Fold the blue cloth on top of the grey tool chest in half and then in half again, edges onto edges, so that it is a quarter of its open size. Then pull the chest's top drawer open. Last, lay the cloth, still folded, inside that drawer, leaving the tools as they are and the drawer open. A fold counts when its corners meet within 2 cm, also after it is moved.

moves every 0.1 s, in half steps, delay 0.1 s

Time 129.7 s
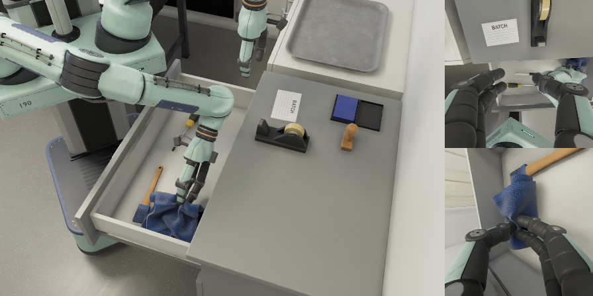C552 R472759415466570437533572561000t500485676i515505676m485504677e420668440 L518691479500600500467500406052t500538676i515463678m485463678e478576544

Re491532487
Re488532487
Re490528490
Re493526493
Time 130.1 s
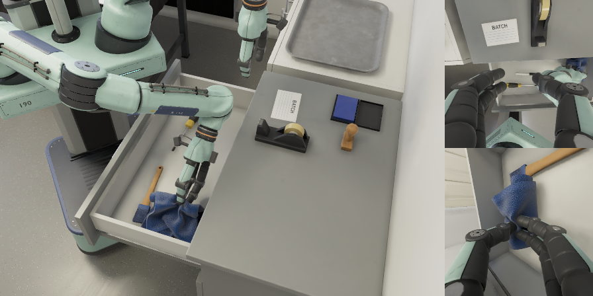C552 R472759415466570437533572561000t500485676i515505676m485504677e417674437 L518691479500600500467500406052t500538676i515463678m485463678e478576544

Re495520496
hold
hold
hold
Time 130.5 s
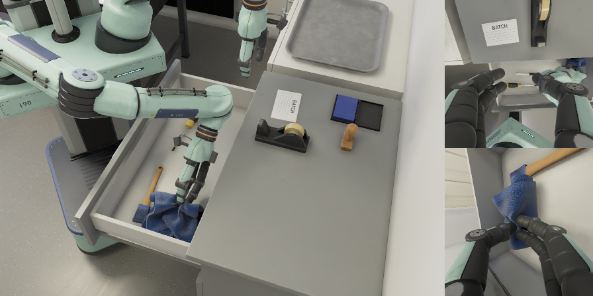C552 R472759415466570437533572561000t500485676i515505676m485504677e416678436 L518691479500600500467500406052t500538676i515463678m485463678e478576544

R501498502502504496500
R501498502507508493500
R503498500510510490500e489492485
R504498502513512488500
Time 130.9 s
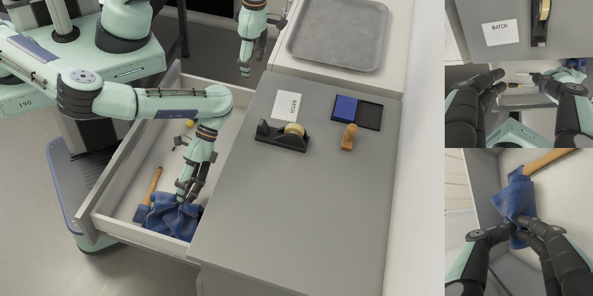C552 R472759415466573440537569562000t500485676i515505676m485504677e415678435 L518691479500600500467500406052t500538676i515463678m485463678e478576544

R504498502515514487500e486486481
R504498502515516484500e484482477
R504498502517516483500
R504498505517516483500e476490470
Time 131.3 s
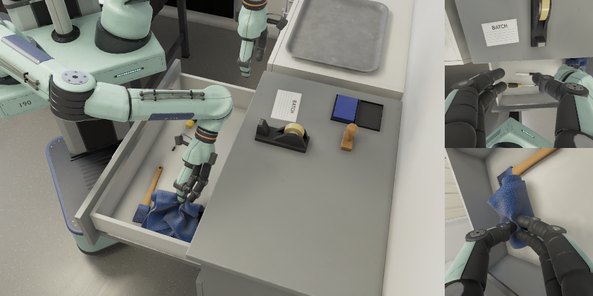C552 R473759416469582452551557564000t500485676i515505676m485505677e413675431 L518691479500600500467500406052t500538676i515463678m485463678e478576544

R502498503517516483500e476486470
R502500503515516484500
R502502503513516483500e476496473
R502504503509518481500
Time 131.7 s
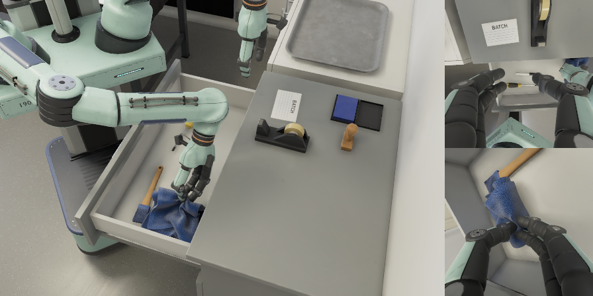C552 R474759417475590465564543564000t500486676i515505676m485505677e408674425 L518691479500600500467500406052t500538676i515463678m485463678e478576544

R502504503508518480500
R502506503508518480500
R502506503508518480500e470510472
R502504506508518480500
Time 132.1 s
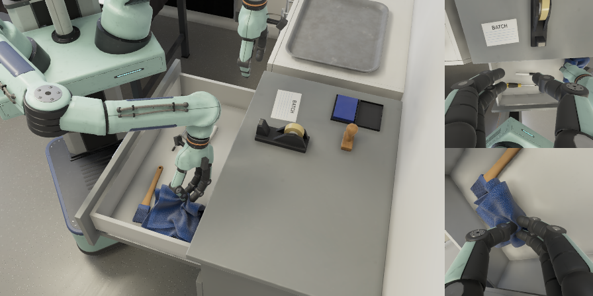C552 R475760418484595473577529556000t500486676i515505676m485505677e402676419 L518691479500600500467500406052t500538676i515463678m485463678e478576544

R501504504507518483500e471510477
R500506503507516485500
R501504502506512488500
R501502502503508490500
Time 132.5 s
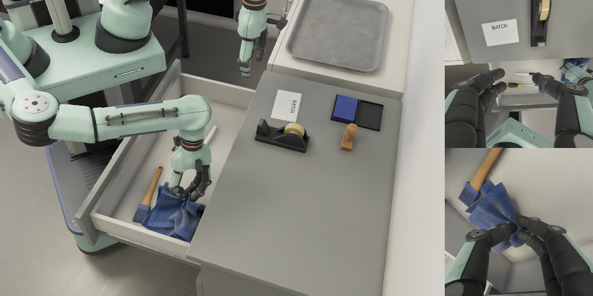C552 R475761419493597479586517547000t500486676i515505676m485505677e396678414 L518691479500600500467500406052t500538676i515463678m485463678e478576544

hold
hold
R500500503502500499500
hold
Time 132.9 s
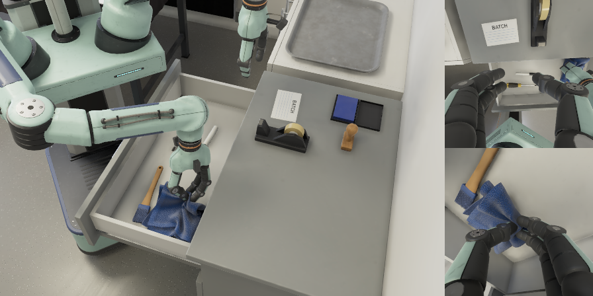C552 R476761419495598479588514545000t500486676i515505676m485505677e394679413 L518691479500600500467500406052t500538676i515463678m485463678e478576544

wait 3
R499500498t500526486i500484492m500481490
Rt500502496i500508500m500506498
Rt500471501i500534503m500532502
Rt500464502i500541503m500549501
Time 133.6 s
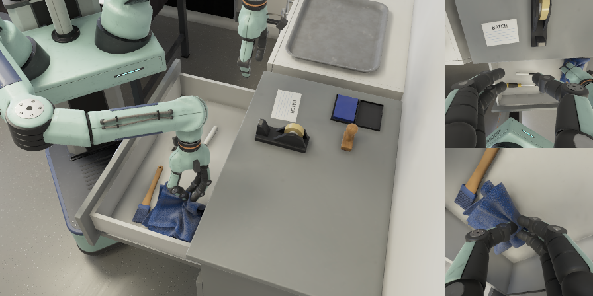C552 R475761419496598480588513546000t500486675i515508676m485507677e393679413 L518691479500600500467500406052t500538676i515463678m485463678e478576544

Rt500457501i500546500m500548500
Rt500476500i500528499m500528499
Rt500489499i500514499m500510499
hold
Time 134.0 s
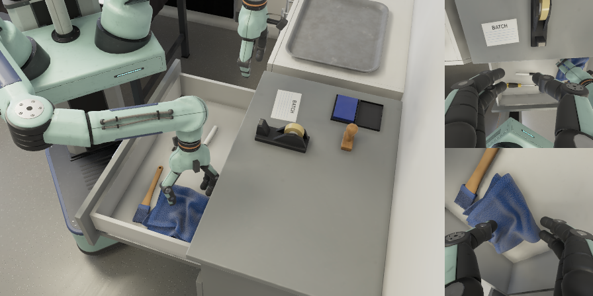C552 R475761419496598480588513545089t500444677i515554678m485556678e393679413 L518691479500600500467500406052t500538676i515463678m485463678e478576544

hold
R497498500
R497496500
R496492498
R496486498
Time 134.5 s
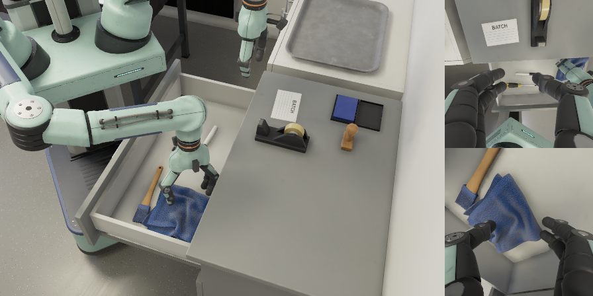C552 R475761419496598480588513545091t500443677i515556678m485556678e393679412 L518691479500600500467500406052t500538676i515463678m485463678e478576544

R497480500
R494468499
R490452500500498500500
R479438495502492499500e472464478
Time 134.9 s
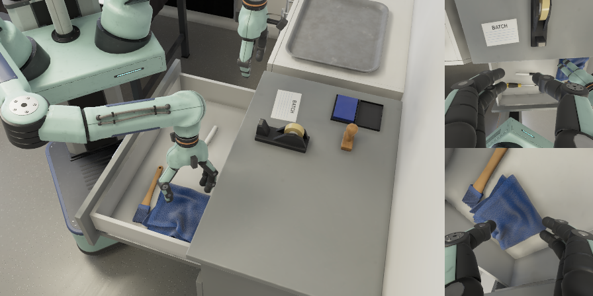C552 R474755419496598480588513546090t500443677i515556678m485556678e392676411 L518691479500600500467500406052t500538676i515463678m485463678e478576544

R463428487504482495500e446464463
R451426476505474489500
R443426472505470486500
R437436471505466486500e394474453
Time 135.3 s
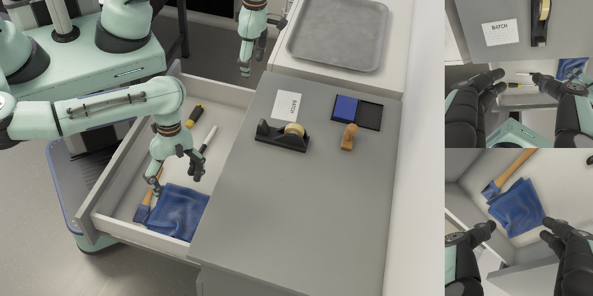C552 R466740416505598482581507558090t500443677i515556678m485556678e381668404 L518691479500600500467500406052t500538676i515463678m485463678e478576544

R431456466507462485500e382494457
R425474461508460484500e369512462
R422480458508458484500e367520470
R425482458508458484500e365522481
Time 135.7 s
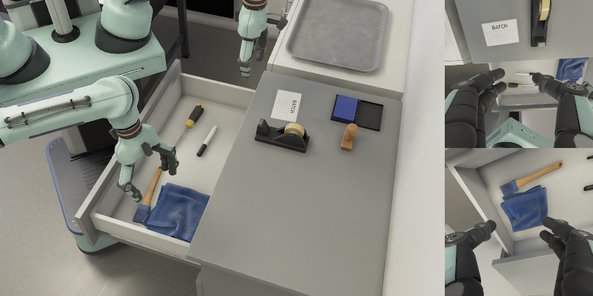C552 R451731409520597490561496579090t500443677i515556678m485556678e355665395 L518691479500600500467500406052t500538676i515463678m485463678e478576544

R428482458508458484500e375520492
R436486463507464485500e388518499
R450490472505474489500e424514504
R470492482503484493500
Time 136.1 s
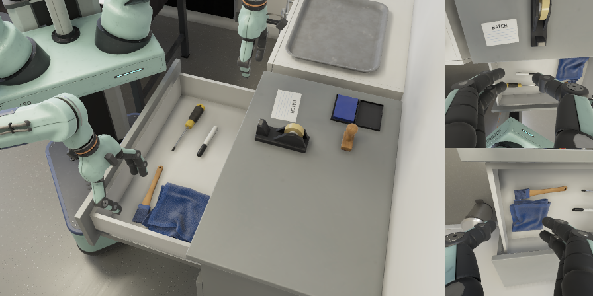C552 R437728401533595502536486592091t500443677i515556678m485556678e328670392 L518691479500600500467500406052t500538676i515463678m485463678e478576544

hold
R499500498500498500500
hold
hold
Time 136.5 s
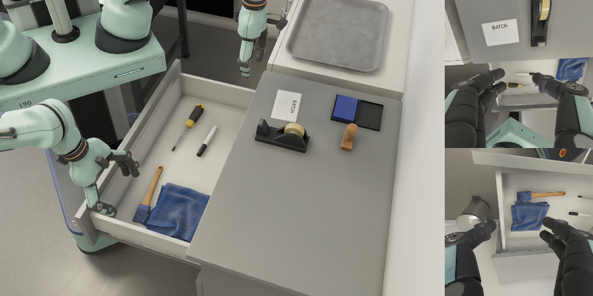C552 R434727400534594504530485594090t500443677i515556678m485556678e322671393 L518691479500600500467500406052t500538676i515463678m485463678e478576544

R507504503500500503500t500503500i500497500m500497500
R516508505499500506500t500507500i500493500m500493500
R528512512499500508500t500510500i500490500m500490500
R535516514500500510500t500511500i500489500m500489500
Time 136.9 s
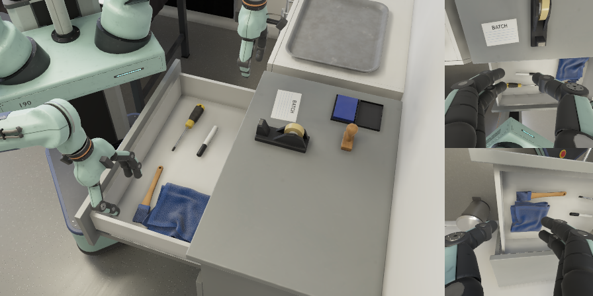C552 R437728400532595504531486594083t500447677i515552678m485552678e325670393 L518691479500600500467500406052t500538676i515463678m485463678e478576544

R543518516498500511500t500512500i500488500m500488500e566494499
R546520516497500512500t500512500i500488500m500488500e573496502
R547522518498500514500t500512500i500488500m500488500e577490504
R546520519498500514500t500511500i500488500m500488500e577492508
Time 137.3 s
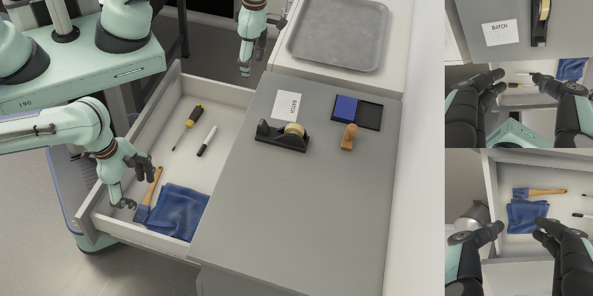C552 R446733404523597503532489594055t500461677i515538678m485538678e339668392 L518691479500600500467500406052t500538676i515463678m485463678e478576544

R546520519498500514500t500511500i500488500m500488500
R546522516498500511500t500512500i500488500m500488500
R546524516498500511500t500504499i500497499m500497499
R543526516498500511500t500514496i500489497m500489497
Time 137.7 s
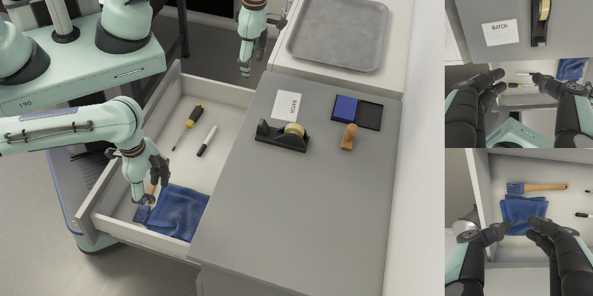C552 R455737407514599502532493594028t500474677i515525678m485525678e356666395 L518691479500600500467500406052t500538676i515463678m485463678e478576544

R538532515497500510500t500502500i500498500m500498500e563508519
R531540509497500510500t500504499i500497499m500497499e553518518
R527546507497500507500t500512496i500490497m500490497e546524519
R526546506499500506500t500498501i500501501m500501501e540524518 Le504498499
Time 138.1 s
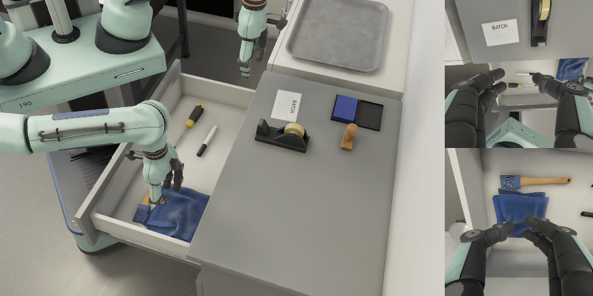C552 R463745410506600501533497594018t500480675i515520677m485520677e369668399 L518691479500600500467500406052t500538676i515463678m485463678e478576544

R525546507499502506500t500506498i500495499m500495499e541522519
R521550505499502506500t500492504i500505503m500505503e536526519 Le498508501
R518542504498500504500t500495502e529524516
R512544503
